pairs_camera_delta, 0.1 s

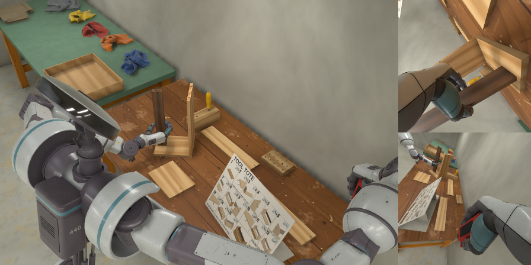R 530 212 1333, 1 76 65, -16 -64 75, 34, tips 7 29 151, 30 80 153, 8 88 154. L -203 -38 2079, 9 -65 75, -100 -5 7, 45, tips 24 -26 154, 31 -91 155, 7 -91 154. Base. Camera 1500, -1 -75 -66

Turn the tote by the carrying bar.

R: position x=-1 y=-1 z=-1 rotation rx=+0.0 ry=+0.0 rz=-0.1 grip=-15 thumb thumb_x=+12 thumb_y=+46 thumb_z=-16 index index_x=-1 index_y=-26 index_z=-12 middle middle_x=-1 middle_y=-20 middle_z=-7 | L: position x=-1 y=+0 z=-1 rotation rx=+0.0 ry=+0.2 rz=-0.3 grip=+3 thumb thumb_x=+0 thumb_y=+1 thumb_z=-1 index index_x=+0 index_y=-2 index_z=+0 middle middle_x=+0 middle_y=-2 middle_z=+0 | base forward=+0 left=+0 turn_left=+0.0
